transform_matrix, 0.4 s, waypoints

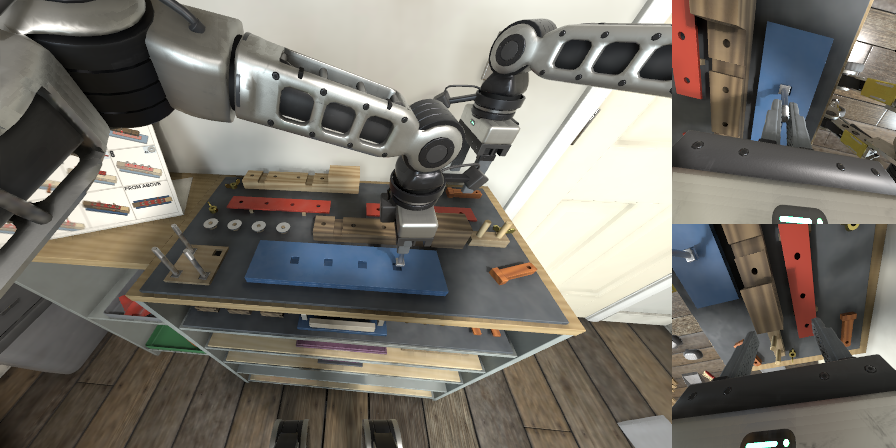R 519 -262 164, 0 0 -100, 100 -7 0, 70. L 385 -122 106, 9 -10 -99, -99 8 -10, 9. Base. Head 0 45. Camera 121 0 420, 71 0 -71, 0 -100 0
right matrix: 0.069 0.998 0.000 0.519 0.998 -0.069 0.004 -0.262 0.004 0.000 -1.000 0.164; gripper: 0.070
left matrix: -0.089 -0.992 0.094 0.385 -0.992 0.080 -0.101 -0.122 0.092 -0.102 -0.990 0.106; gripper: 0.009
base: 0.000 0.000 0.000
head: -0.001 0.786

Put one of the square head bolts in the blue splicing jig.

left matrix: -0.081 -0.992 0.095 0.383 -0.992 0.071 -0.100 -0.118 0.092 -0.102 -0.991 0.097; gripper: 0.000
